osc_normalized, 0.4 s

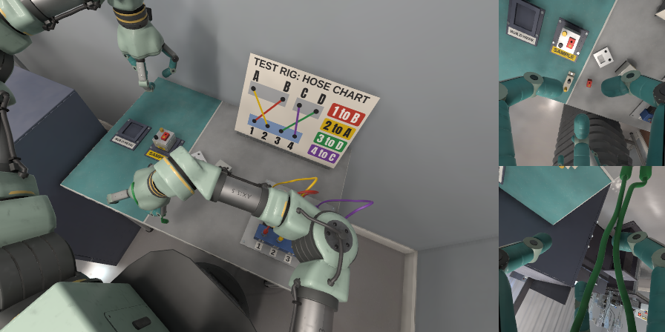R 220 294 219, -33 53 -78, -83 -55 -2, 73, tips 0 -44 146, 39 22 146, -39 22 146. L 448 466 328, 0 0 -100, 95 -31 0, 44, tips 0 31 133, 26 -15 133, -26 -15 133. Base. Camera 223 -6 765, 41 25 -88, 65 -76 9

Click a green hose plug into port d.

[0.018, -0.002, -0.027, 0.000, 0.000, 0.000, -0.04, 0.000, 0.000, 0.000, 0.000, 0.000, 0.000, 0.000, 0.000, 0.000, 0.000, 0.000, 0.000, 0.000, 0.000, 0.000, 0.37, 0.000, 0.000, 0.000, 0.000, 0.000, 0.000, 0.000, 0.000, 0.000, 0.000, 0.000, 0.000]
